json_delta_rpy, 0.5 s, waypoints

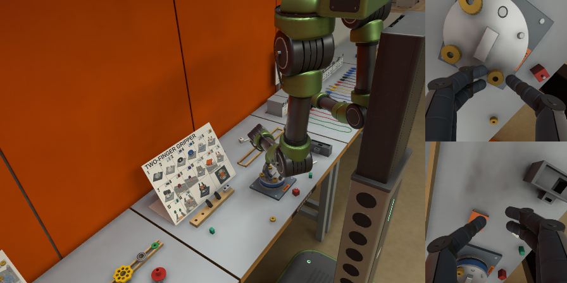R 363 -320 921, 0 0 -100, -86 -51 0, 27, tips 0 -23 146, 12 21 146, -12 22 146. L 303 -23 884, 0 1 -100, -91 -42 0, 26, tips 0 22 145, 12 -21 147, -12 -21 147. Base. Camera -292 983 1883, 57 -60 -56, -76 -64 -10

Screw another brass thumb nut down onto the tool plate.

{"right": {"position": {"x": -0.5, "y": 0.4, "z": 0.3}, "grip": 0.21, "thumb": {"thumb_x": 0.0, "thumb_y": 0.7, "thumb_z": 0.0}, "index": {"index_x": 0.0, "index_y": -0.3, "index_z": 0.3}, "middle": {"middle_x": 0.0, "middle_y": -0.3, "middle_z": -0.1}}, "left": {"position": {"x": 0.0, "y": -0.4, "z": -7.9}, "rotation": {"roll": -0.4, "pitch": 0.3, "yaw": 43.1}, "thumb": {"thumb_x": 0.0, "thumb_y": -0.2, "thumb_z": -0.1}, "index": {"index_x": 0.0, "index_y": -0.1, "index_z": 0.0}, "middle": {"middle_x": 0.0, "middle_y": 0.4, "middle_z": -0.1}}, "base": {"forward": 0.0, "left": 0.1, "turn_left": 0.0}}
